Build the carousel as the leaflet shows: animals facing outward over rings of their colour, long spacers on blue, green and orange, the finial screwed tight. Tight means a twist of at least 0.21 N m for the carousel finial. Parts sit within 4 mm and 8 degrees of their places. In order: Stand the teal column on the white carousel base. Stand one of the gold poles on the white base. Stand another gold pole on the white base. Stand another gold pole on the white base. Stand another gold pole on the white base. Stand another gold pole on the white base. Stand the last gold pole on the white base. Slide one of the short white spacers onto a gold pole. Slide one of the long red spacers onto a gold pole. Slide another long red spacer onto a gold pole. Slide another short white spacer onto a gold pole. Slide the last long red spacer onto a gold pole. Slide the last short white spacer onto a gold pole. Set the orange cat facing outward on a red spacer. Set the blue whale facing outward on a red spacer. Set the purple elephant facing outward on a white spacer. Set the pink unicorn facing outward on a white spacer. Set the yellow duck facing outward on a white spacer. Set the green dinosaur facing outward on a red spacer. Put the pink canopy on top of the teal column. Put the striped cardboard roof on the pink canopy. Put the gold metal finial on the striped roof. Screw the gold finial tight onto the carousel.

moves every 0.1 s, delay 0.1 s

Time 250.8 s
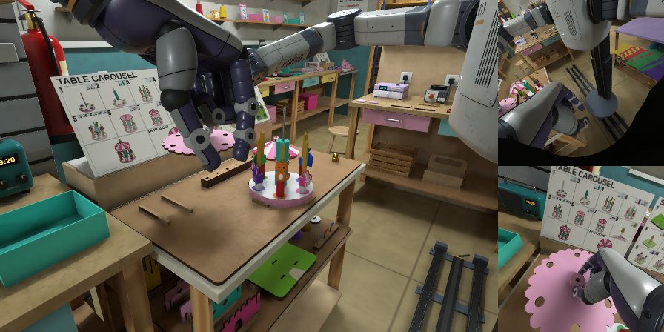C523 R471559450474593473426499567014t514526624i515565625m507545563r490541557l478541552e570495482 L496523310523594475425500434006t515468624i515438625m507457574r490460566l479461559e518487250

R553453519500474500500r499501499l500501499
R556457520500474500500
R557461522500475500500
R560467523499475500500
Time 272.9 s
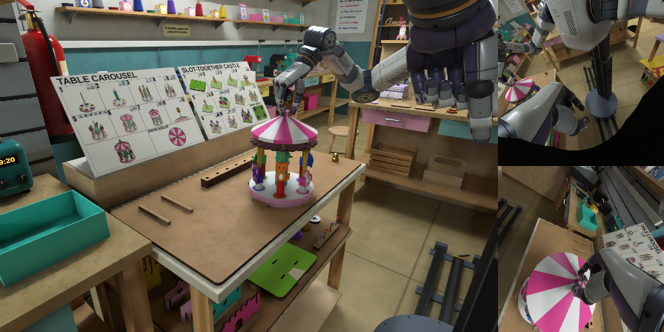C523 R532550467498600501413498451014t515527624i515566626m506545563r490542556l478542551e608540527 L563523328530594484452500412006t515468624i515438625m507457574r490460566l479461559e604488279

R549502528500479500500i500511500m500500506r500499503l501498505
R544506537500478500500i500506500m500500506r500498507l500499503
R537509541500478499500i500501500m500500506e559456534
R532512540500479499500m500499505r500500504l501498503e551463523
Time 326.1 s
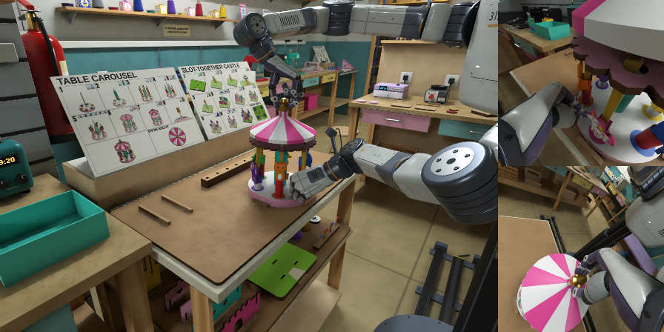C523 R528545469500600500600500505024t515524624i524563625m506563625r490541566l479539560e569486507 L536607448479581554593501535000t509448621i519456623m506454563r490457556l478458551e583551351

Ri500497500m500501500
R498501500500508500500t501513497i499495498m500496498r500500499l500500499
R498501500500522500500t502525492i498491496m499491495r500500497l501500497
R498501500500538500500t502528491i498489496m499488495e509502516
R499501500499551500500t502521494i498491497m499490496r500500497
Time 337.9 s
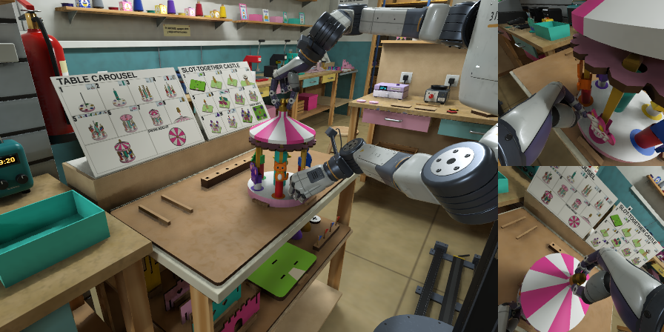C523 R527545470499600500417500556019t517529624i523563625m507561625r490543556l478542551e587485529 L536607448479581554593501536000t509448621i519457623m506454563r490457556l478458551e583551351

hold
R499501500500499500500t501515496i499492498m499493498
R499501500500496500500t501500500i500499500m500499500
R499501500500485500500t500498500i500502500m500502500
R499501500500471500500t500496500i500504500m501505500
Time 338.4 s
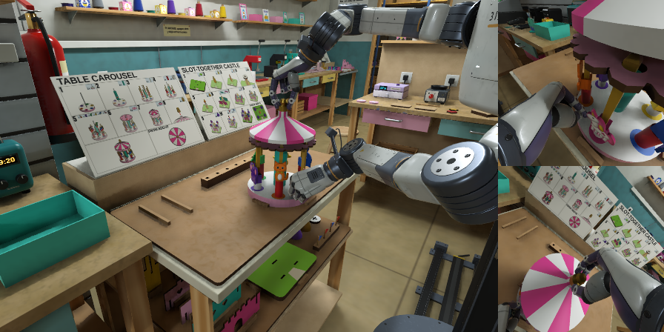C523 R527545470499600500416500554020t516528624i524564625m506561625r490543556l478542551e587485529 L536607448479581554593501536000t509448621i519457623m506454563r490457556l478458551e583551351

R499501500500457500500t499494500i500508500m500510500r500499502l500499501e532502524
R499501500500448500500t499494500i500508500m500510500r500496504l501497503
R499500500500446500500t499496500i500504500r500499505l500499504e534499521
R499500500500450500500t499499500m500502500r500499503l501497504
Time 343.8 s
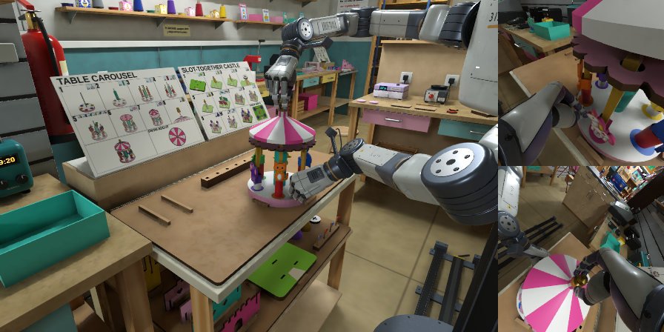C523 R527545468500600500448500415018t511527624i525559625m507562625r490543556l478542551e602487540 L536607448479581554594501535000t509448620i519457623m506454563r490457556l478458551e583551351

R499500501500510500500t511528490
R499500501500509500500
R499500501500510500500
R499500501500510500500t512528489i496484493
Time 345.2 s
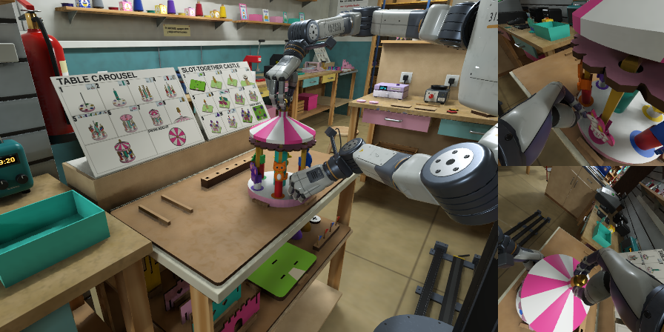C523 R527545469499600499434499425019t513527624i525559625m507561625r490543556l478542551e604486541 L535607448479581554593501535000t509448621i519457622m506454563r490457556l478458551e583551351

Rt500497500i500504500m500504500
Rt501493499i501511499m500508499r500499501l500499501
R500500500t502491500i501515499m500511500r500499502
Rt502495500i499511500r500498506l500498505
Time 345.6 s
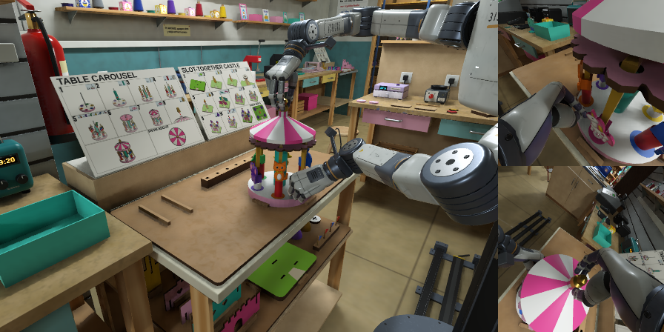C523 R527545469499600499434499425031t513521624i525567625m507567624r490543556l478541551e604486541 L535607448479581554594501535000t509448621i519457622m506454563r490457556l478458551e583551351

Rt502500501i498504501r500499504l500499504
Rr500498507
Ri499499500m499500500r500499505l501499503
Rl501499503
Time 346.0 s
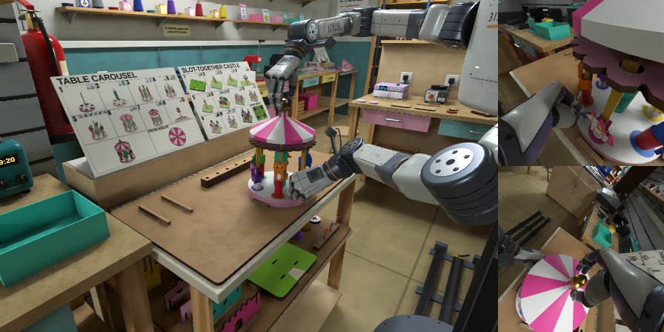C523 R527545469499600499434499425041t515519624i524574626m507574625r490541561l478540555e604486541 L535607448479581554594501535000t509448621i519457622m506454563r490457556l478458551e583551351

Rr500500502
R500500500l500500502
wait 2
R500489501 L503491495
R500478503 L505480488
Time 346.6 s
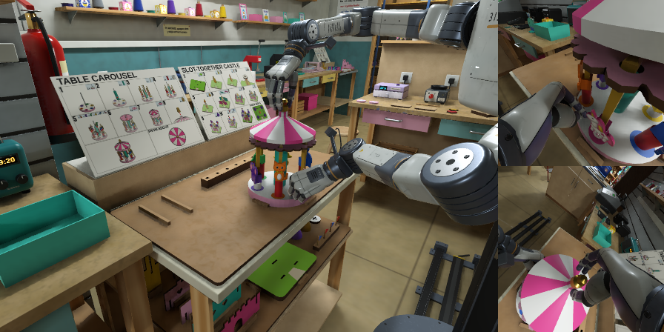C523 R527545469499600499434499425040t515520625i524574625m506574625r490540566l479539559e604486541 L535607448479581554594501535000t509448621i519457622m506454563r490457556l478458551e583551351

R500468514 L507466480e493489474
R500467527 L509459476e491485471
R499469544 L510457476e492484471
R499474555 L509460479e494486474
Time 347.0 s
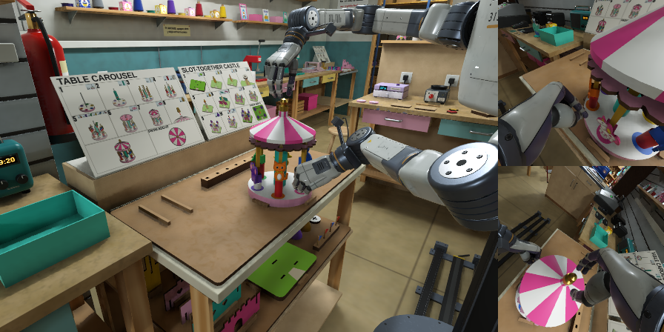C523 R527535474499600499434499425040t515520625i524574625m506574625r490540566l479539559e607485542 L538596441479581554593501536000t509449621i519458622m506454563r490457556l478458551e581548342

R499480561 L507466482e495488479
R499484558 L505474486e496490484
R499487551 L503485491
R499489544
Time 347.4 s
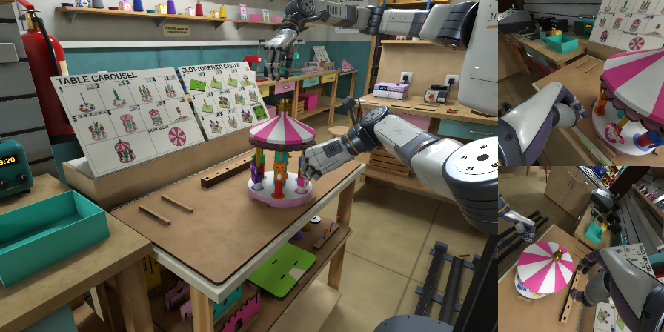C523 R527526495499600499434499425040t515520625i523574625m506574625r490540566l479539559e616486546 L541582434479581554594501535000t509449621i519458622m506454563r490457556l478458551e579543334

R499493535
R499495527 L500500501
R499497516
hold
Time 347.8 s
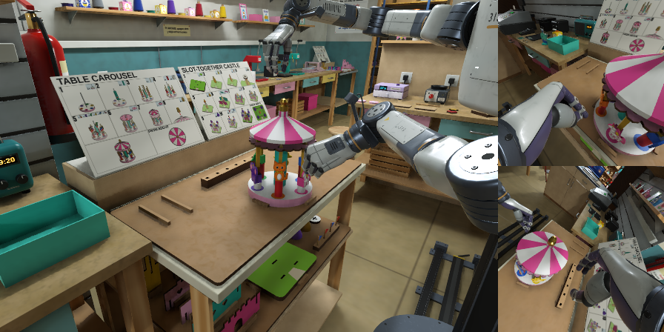C523 R527523509499600499434499425040t515520625i523574625m506574625r490540566l479539559e619487547 L541581433479581554593501535000t509449621i519458622m506454563r490457556l478458551e579542333

hold
hold
hold
hold
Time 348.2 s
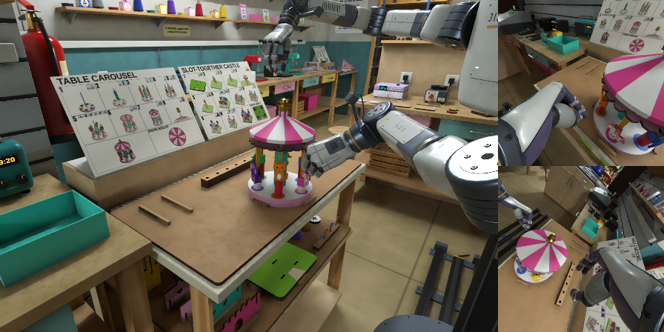C523 R526523511499600499434499425040t515520625i523574625m506574625r490540566l479539559e619487547 L541581433479581554593501535000t509449621i519458622m506454563r490457556l478458551e579542333

R500503490t500499500i500501500m500501500 L497509506
R500505477 L494520512
R500508461e493495497 L491533520500501499500e503511522
R500510451i500501500 L490540524e503511528
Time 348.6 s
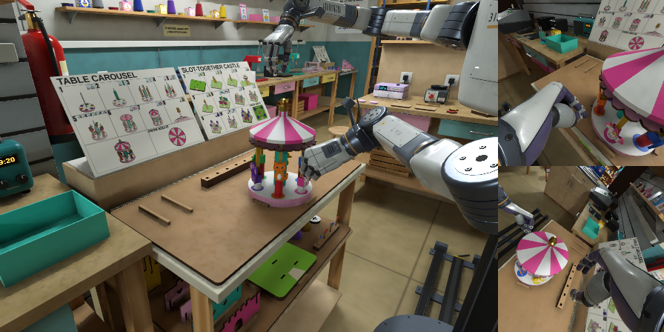C523 R526524506499600499434499425041t515519625i524575625m506575625r490540566l479539559e619487547 L540585436479581554594501535000t509449621i519458622m506454563r490457556l478458551e579544335

R501513443 L489542525
R501516438500500499500 L491540523499500500500
R501518438 L493534518
R501520442 L495527513
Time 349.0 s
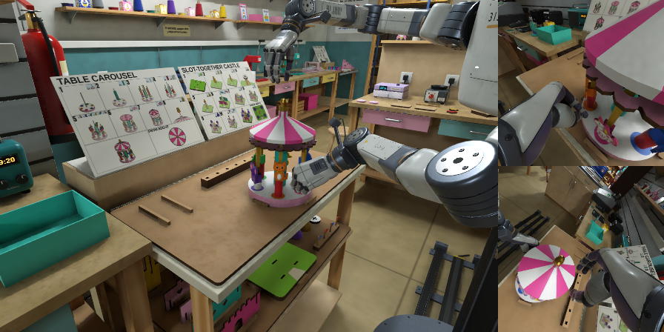C523 R527529484500600500434500425042t515519625i524575625m506575625r490540566l479539559e613484545 L536601445480582554594500535000t509449621i519458622m506454563r490457556l478458551e581548345

R501526459 L497516506500500500500e502503510
R501531475
R500532490e492504496
R500528497
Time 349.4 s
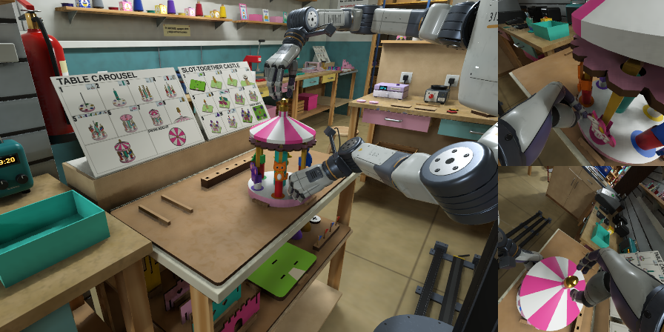C523 R527539469501600500434500425042t515519625i524575625m506575625r490540566l479539559e605485541 L535606447480582554594500535000t509449621i519458622m506454563r490457556l478458551e583550350

R500516500
hold
hold
R500500500
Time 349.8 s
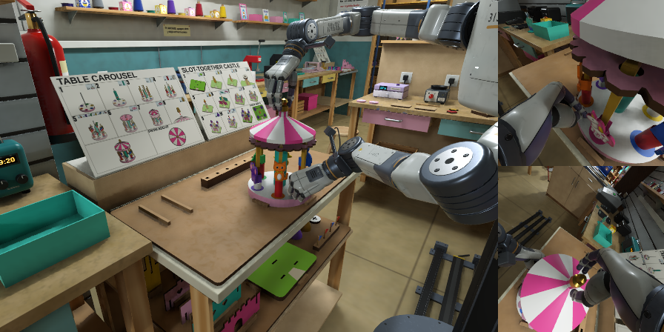C523 R527545469500600500434500425042t515519625i524575625m506575625r490540566l479539559e604486540 L535606448480582554594500535000t509449621i519458622m506454563r490457556l478458551e583550350

hold
L500501500
L500504500
L501506500
L501507500
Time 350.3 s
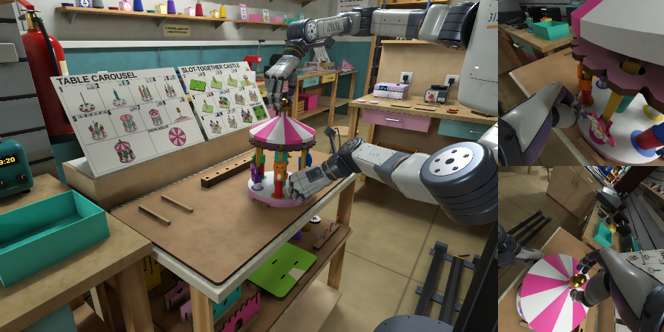C523 R527545469500600500434500425042t515519625i524575625m506575625r490540566l479539559e604486540 L535607448480582554594500535000t509448621i519458622m506454563r490457556l478458551e583550350

L500508500
L500507500
hold
hold
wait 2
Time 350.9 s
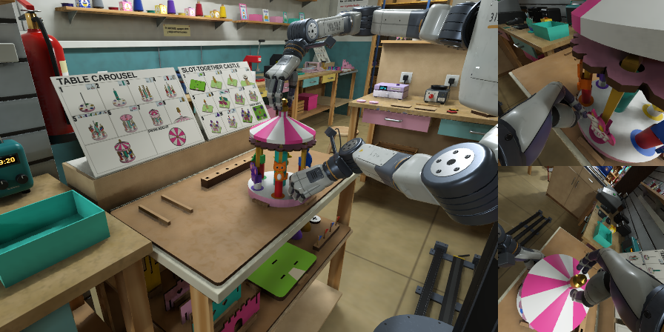C523 R527545469500600500434500425042t515519625i524575625m506575625r490540566l479539559e604486540 L535607448480582554594501534000t509448620i519458622m506454563r490457556l478458551e583551351

Rt500506500i500495500m500496500
hold
R498501501i500495500m500496500
Rt500505500i500495500m500496500
Rt500504500i500495500m500496500
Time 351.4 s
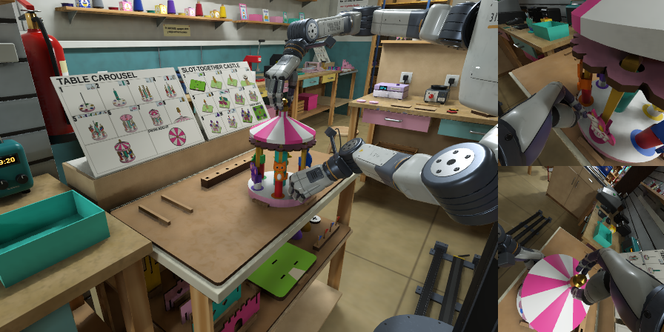C523 R527545469500600500434500425032t515524625i524570625m506571625r490540566l479539559e604486541 L535607448480582554594501534000t509448620i519458622m506454563r490457556l478458551e583551351

Rt500501500i500495500m500496500
Rt500499500i500495500m500496500
Ri500495500m500496501
Ri500495500m500496501
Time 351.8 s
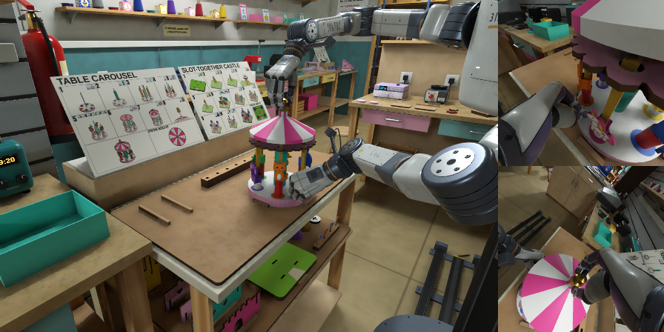C523 R527545469500600500434500425025t515525625i524564625m506566625r490540566l479539559e604486541 L535607448480582554594501534000t509448620i519458622m506454563r490457556l478458551e583551351

Ri500494500m500495500
R499501501500502500500i500500499m500494500
R499501501500506500500i500501499m500494499
R499501501500509500500t501507499i499495499m500498499
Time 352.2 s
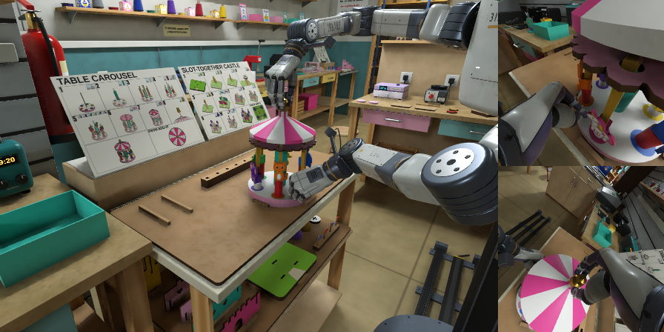C523 R527545469500600500433500426023t515524625i524562626m506561626r490540566l479539559e604486540 L535607448480582554594501534000t509448620i519458622m506454563r490457556l478458551e583551351

R499501501500510500500t502519495i498489498m500493496r500500498l500501498
R499501501501511500500t502521494i498488497m500492495r500500497l501500497
R499501501501511500500t503523493i498488496m500490495l501501497
R499501501500511499500t504523493i498487495m499489495r500500497l501501498
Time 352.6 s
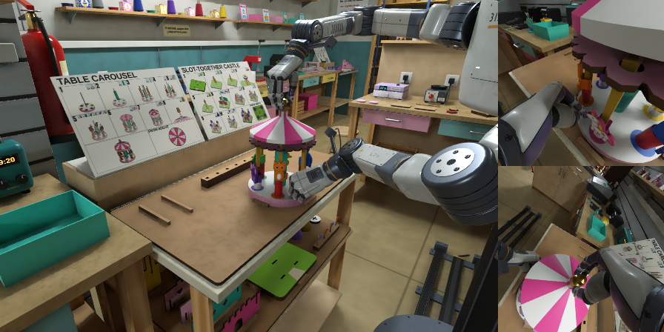C523 R527545469500600500423500436020t513526624i524560626m506561625r490540564l479539557e604485541 L535607448480582554594501534000t509447620i519458622m506454563r490457556l478458551e583551351

R499501501500510499500t505526492i498486495m499488495r500500497l501501498
R499501501500510500500t506529490i497485495m499486494l500500498
R498501501500510500500t508532488i497484494m499485493r500500497l500500498
R498501501500511500500l500500498
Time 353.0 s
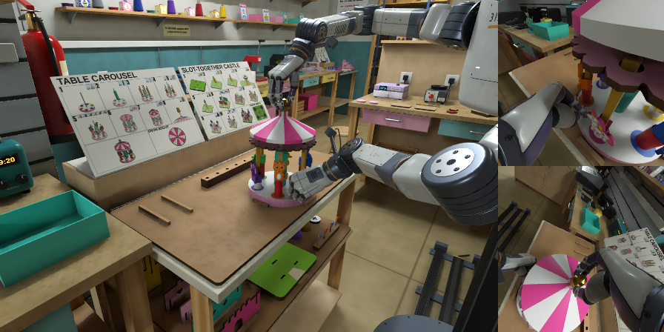C523 R527545469500600500416500446019t511526624i524559626m507561625r491540561l479540554e604485541 L535607448480582554594501534000t509448620i519458622m506454563r490457556l478458551e583551351

R498502501500511500500r500501497l500501498
R498501501500509500500t510532488m499484492l500501498
hold
Rt511532488r499501498l500501499
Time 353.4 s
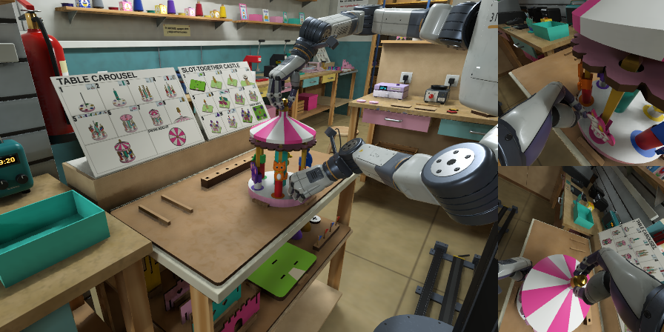C523 R527545469500600500410500457018t511527624i525558625m506561625r491541558l479541552e604485541 L535607448480582554594501534000t509447620i519458622m506454563r490457556l478458551e583551351

hold
hold
R498502501501505500500t511532488r500502499e498496499
R498502501500508500500
R498501501500511500500
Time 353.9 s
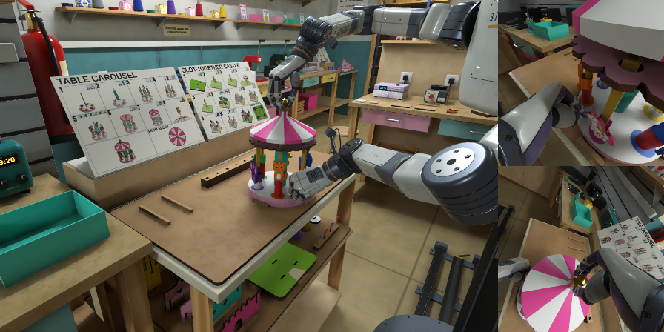C523 R527545469500600500408500461018t513527624i525558625m507561625r490542556l478542551e604485541 L535607448480582554594501534000t509448620i519458622m506454563r490457556l478458551e583551351

R498501502500511499500
R498501502500511499500
R498501502500511500500
R498501502500511500500
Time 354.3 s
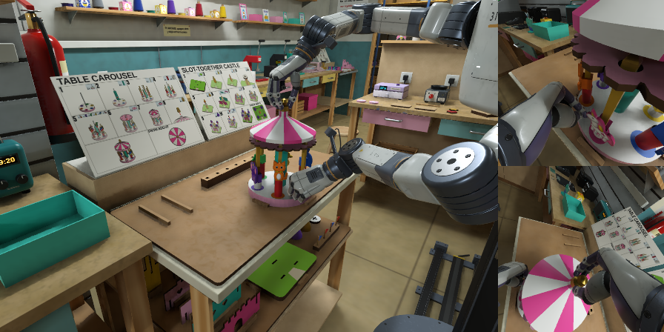C523 R527545469500600500404500472018t513527624i525557625m507561625r490543556l478542551e603484540 L535607448480582554594501534000t509447620i519458622m506454563r490457556l478458551e583551351

R498501502500511500500t512532487
R498501502500508500500
hold
hold
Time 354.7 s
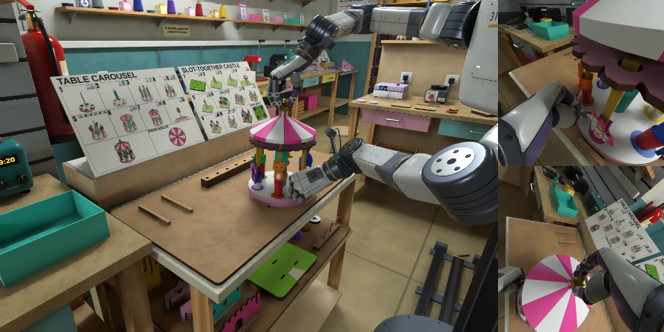C523 R527545469500600499401499484018t513527624i525557625m507562625r490543556l478542551e602484539 L535607448480582554594501534000t509447620i519458622m506454563r490457556l478458551e583551351

R499501501500500500500 L499501501500500500500
hold
hold
hold
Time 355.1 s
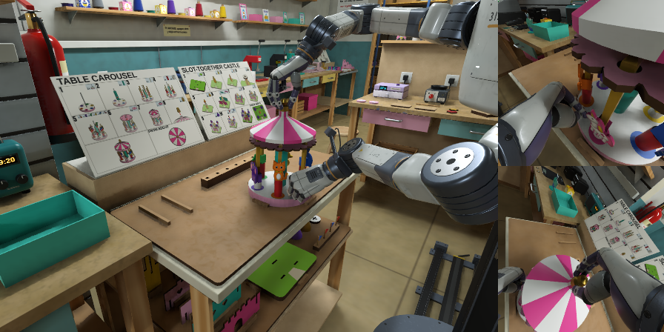C523 R527545469499600499401499484017t514527624i525557625m507562625r490543556l478542551e602484539 L535607448479582554594501534000t509448621i519458622m506454563r490457556l478458551e583551351

hold
R498501501500500500500t510525492i497489495m499486494
Rt504510498i499496499m499495498
Rt500499500i500501500m500501500
R499500501500500499500t500498500i500503500m500503500
Rt500496500i500505500m500505500
Rt501490500i500515500m500513500r500499502l500500502
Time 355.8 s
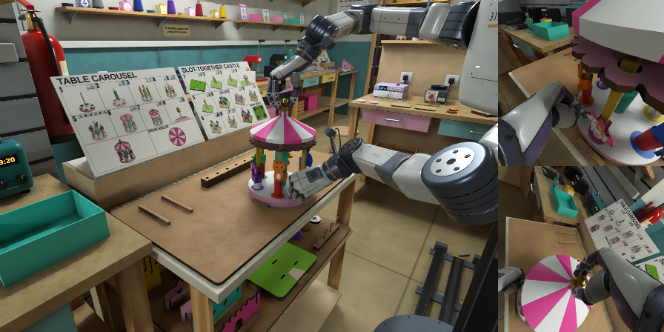C523 R527545469500600499401500484023t514524625i525559625m507563626r490543556l478542551e602484539 L535607448479582554594501534000t509448621i519458622m506454563r490457556l478458551e583551351

Ri499517500m500510500r500498506l501498505
Rt501497500i499511500r500498504l500499503
Rt501502500r500497504l501498505
R500495500r500498504l500499504 L501496497
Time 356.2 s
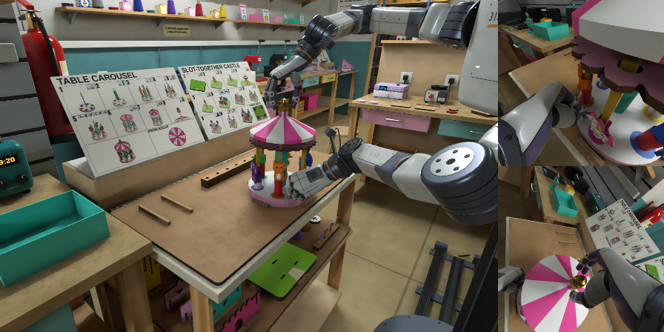C523 R527545469500600499401500484043t514516625i524575625m507574626r490541560l478540555e602484539 L535607448479582554594501534000t509448621i519458622m506454563r490457556l478458551e583551351

R500485501t500502500 L503486492
R499474509 L505473484
R500469522t500501500r500501502l500500501 L508462478e492487472
R500470538 L509457475e491483470
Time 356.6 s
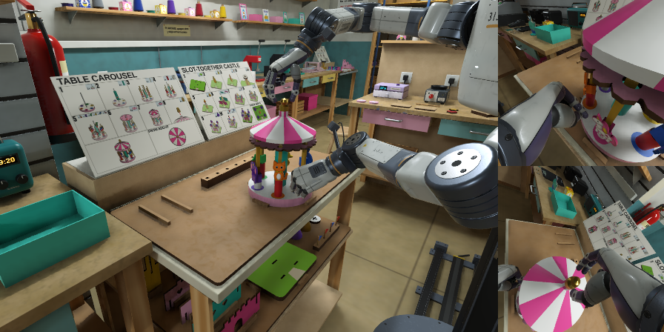C523 R526539471500600499401500483040t515519625i524574625m507574626r490539564l478539559e603483540 L537600444480582554594501534000t509448621i519458622m506454563r490457556l478458551e583550347

R500473552 L509457477e491483472
R498478558 L508463480e494486477
R498482559 L506470484
R498484553 L504479489
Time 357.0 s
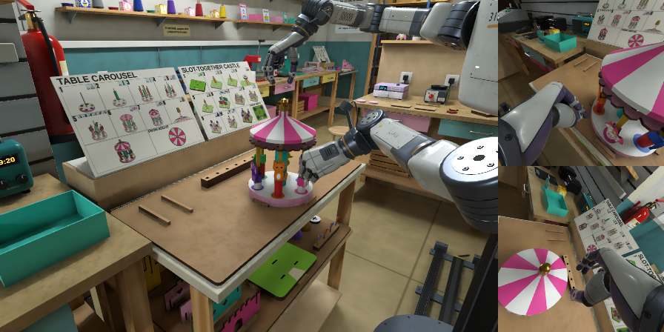C523 R526529490500600499401500483040t515520625i524574625m507574626r490540566l478539559e615484545 L540585435479582554594501534000t509448621i519458622m506454563r490457556l478458551e580544336

R499487546 L502490494
R500489538
R499492532
R499495522
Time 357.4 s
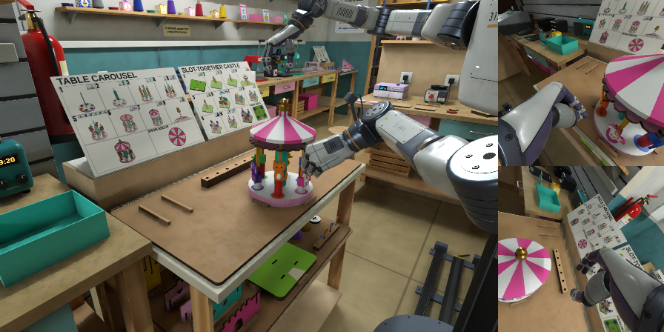C523 R526524508500600499401500483040t515520625i524574625m507574626r490540566l478539559e623486548 L541581433480582554594501534000t509448621i519458622m506454563r490457556l478458551e579542333

R500498510
R500499502
hold
hold
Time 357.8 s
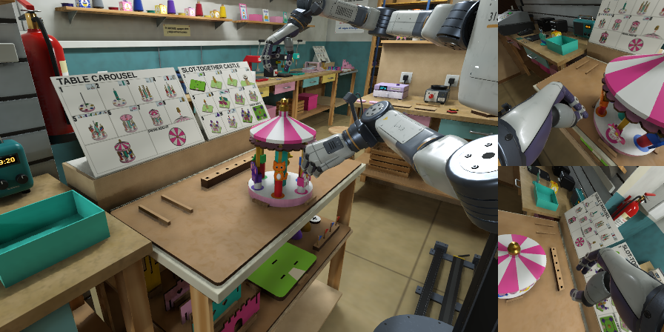C523 R526523512500600499401500483040t515520625i524574625m507574626r490540566l478539559e625487548 L541581433480582554594501534000t509448621i519458622m506454563r490457556l478458551e579542333

hold
hold
L503486493t507498499i500502499m500501501
L505472485t506515503i498485504m500502503r500500503l500501501e496488485
L506465481t503533504i497466505m500502508r500504506l501502504e495484482
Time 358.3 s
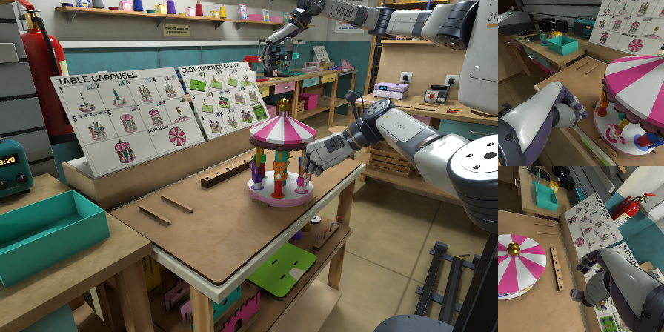C523 R526523512500600499401500484040t515520625i524574625m507574626r490540566l478539559e625487548 L541578432480582554594501534000t509449621i519458622m506455563r490457556l478458551e579542332

L506471484t503538504i496462504m500501510r500502505l501502505e496486485
L504483491t505533504m500501507l500501504
Lt504518500i499484499m500500502r500500502
Lm500500502r500500502l500500502
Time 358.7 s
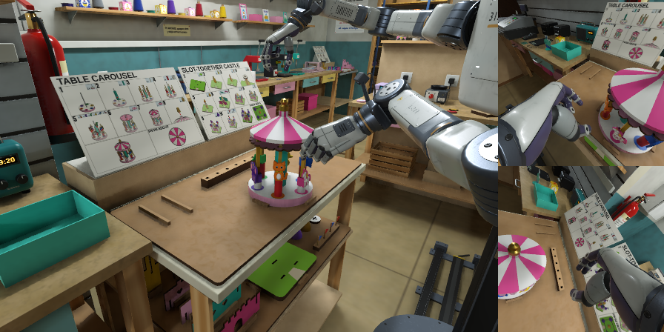C523 R526522511500600499401500484040t515520625i524574625m507574626r490540566l478539559e625487548 L543568426480582554594501534031t512485625i515422626m506457573r490459562l478460556e578537326

L499500500
Lr500500502
Lr500500502l500500501
Ll500500501
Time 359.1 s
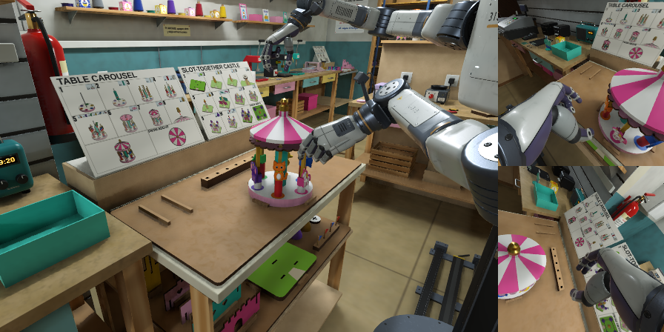C523 R526523512500600499401500484040t515520625i524574625m507574626r490540566l478539559e625487548 L543568426480582554594501534040t515491625i515416626m506457574r490459564l478460558e578536326

Lr500500502
hold
Ll501501501
hold
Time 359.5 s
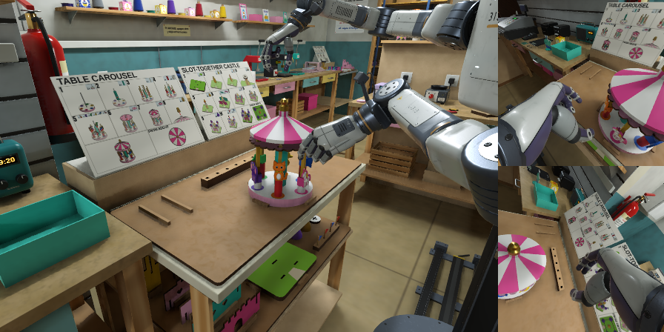C523 R526523512500600499401500484040t515520625i524574625m507574626r490540566l478539559e625487548 L543568426480582554594501534040t515491625i515416626m506457574r490459566l478460559e578536326

hold
hold
hold
hold
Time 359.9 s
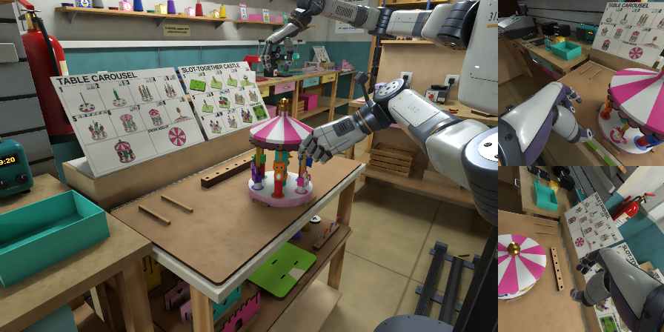C523 R526523512500600499401500484040t515520625i524574625m507574626r490540566l478539559e625487548 L543568426480582554594501534040t515491625i515416626m506457574r490459566l479461559e578536326

done
